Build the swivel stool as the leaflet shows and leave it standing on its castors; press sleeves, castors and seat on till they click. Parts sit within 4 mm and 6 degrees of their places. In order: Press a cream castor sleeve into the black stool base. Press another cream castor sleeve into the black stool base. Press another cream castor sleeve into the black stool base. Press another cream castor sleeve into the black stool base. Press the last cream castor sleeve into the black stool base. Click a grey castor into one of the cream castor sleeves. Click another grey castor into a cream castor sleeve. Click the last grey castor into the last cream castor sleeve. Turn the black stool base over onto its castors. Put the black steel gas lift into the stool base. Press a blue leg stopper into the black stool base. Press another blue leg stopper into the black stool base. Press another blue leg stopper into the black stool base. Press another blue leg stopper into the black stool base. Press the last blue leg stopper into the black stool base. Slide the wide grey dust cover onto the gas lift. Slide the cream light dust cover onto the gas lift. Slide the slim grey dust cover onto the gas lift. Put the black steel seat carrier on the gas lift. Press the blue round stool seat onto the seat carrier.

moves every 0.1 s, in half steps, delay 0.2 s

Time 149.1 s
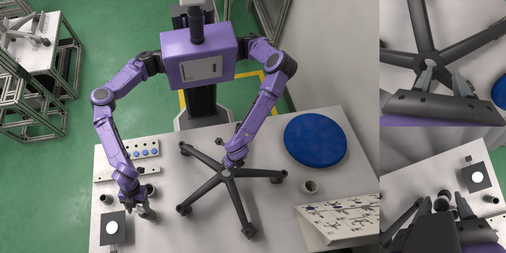C563 R429741280499591458400500503058e396693380 L526761330500600500583500556048e569674395

hold
R500500500500500500460
R500500500500500500460
R500500500500500500460
hold
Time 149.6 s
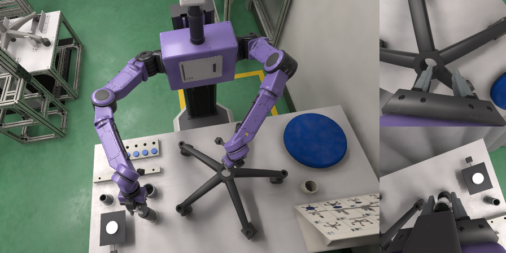C563 R428741279499591458400500503032e397693380 L526760330500600501583499556048e568673395

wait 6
L501500497
hold
hold
hold
hold
R500478500e502498499 L503496497496514501510
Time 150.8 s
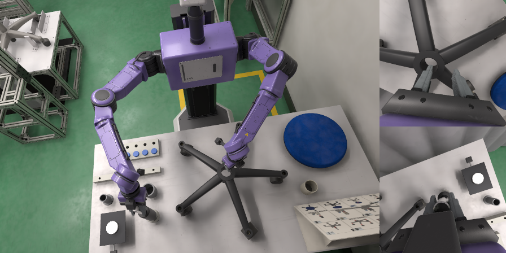C563 R428741279499591458400500503032e397693380 L526760330500600501583499556048e568674395

R502456499e504494500 L507494495491530505500
R502428499 L512488491486556507500e551506511
R506408504 L517482494481574511500e569512515
R517396511498496501500 L521480492477588513500e579520518
R530394517499494498500 L521482492478590515500e582528519
R549390524499488498500 L521488492479582512500e572532516
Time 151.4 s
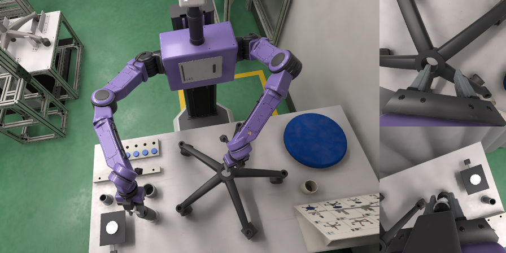C563 R428732279498591458400499502032e399690379 L528758328495600493596507528058e578675397

R565386532500484500500 L519492493481572511500
R575382536498482501500 L519494493482564509500
R581380541498480501500 L518496496484560510500
R586384543497480499500 L519496495484562510500
R594396546500480500500 L521498494484566510500
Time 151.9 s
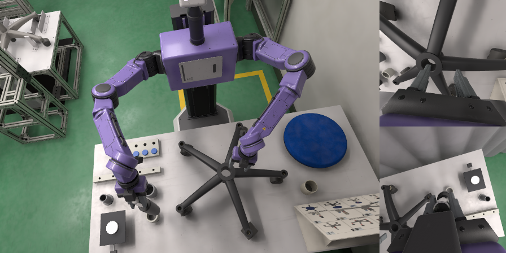C563 R438713283502591459400500494031e403683380 L531756326482597486596514476058e589680399

R598418547500480500500e539468503 L521498494484562508500e538544511
R601442548498480501500 L519498495484558508500e532542507
R594466546498482501500 L520498497484562508500e531546508
R586482543497484499500 L520498497483572511500
R592490547500484500500 L520496497479582512500
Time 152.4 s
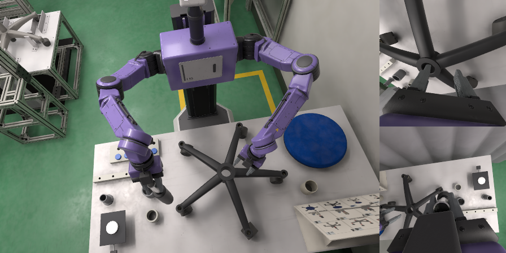C563 R457694292508591459402500480031e411674381 L535756325470594486575515436058e597688401

R605494553500482500500 L518496498478588515500
R610494555500482500500 L519496499477586513500
R605494553500484500500e533490498 L517498500479578512500
R595496548500484500500 L513498501484562508500
R587498545500484500500 L509498501489544506500
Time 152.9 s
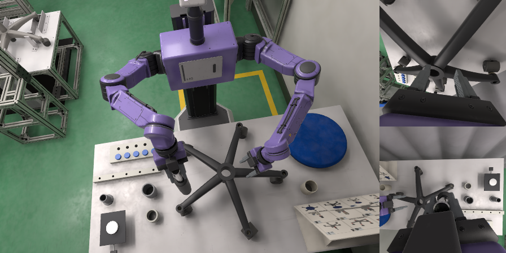C563 R477692301513591460405500468031e416671381 L539756324457590495528508404058e601698402

R592504547500482500500 L504498500493526505500
R600508551500480500500e541498496 L503498501
R603514554500478500500
R603520554500478500500
R598526551500478500500
